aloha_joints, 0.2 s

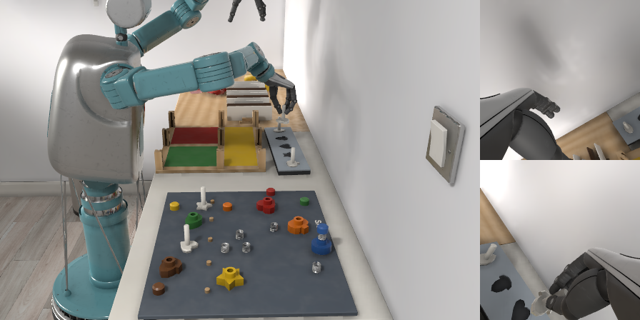R joints 125 42 -105 105 66 -66 67, 619 -171 152, 8 -1 -100, 99 6 8, 3, tips 16 37 124, 21 55 125, 4 55 126. L joints 128 12 -56 72 66 -115 51, 561 81 414, 0 0 -100, -100 0 0, 96, tips 15 12 123, 21 -106 124, 4 -106 125. Torso joints 181. Base. Camera 103 -1614 652, 23 88 -41, 97 -25 0
[2.240, 0.210, -0.971, 1.265, 1.157, -2.006, 0.894, 1.00, 0.015, 0.012, 0.123, 0.021, -0.106, 0.124, 0.004, -0.106, 0.125, 2.176, 0.725, -1.832, 1.829, 1.156, -1.144, 1.167, 0.03, 0.016, 0.037, 0.124, 0.021, 0.055, 0.125, 0.004, 0.055, 0.126, 0.181, 0.000, 0.000, 0.000]

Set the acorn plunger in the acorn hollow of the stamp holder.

[2.239, 0.210, -0.970, 1.266, 1.157, -2.006, 0.894, 1.00, 0.015, 0.012, 0.123, 0.021, -0.106, 0.124, 0.004, -0.106, 0.125, 2.123, 0.602, -1.815, 1.732, 1.150, -1.091, 1.143, 0.00, 0.016, 0.046, 0.121, 0.021, 0.050, 0.123, 0.004, 0.050, 0.123, 0.181, 0.000, 0.000, 0.000]
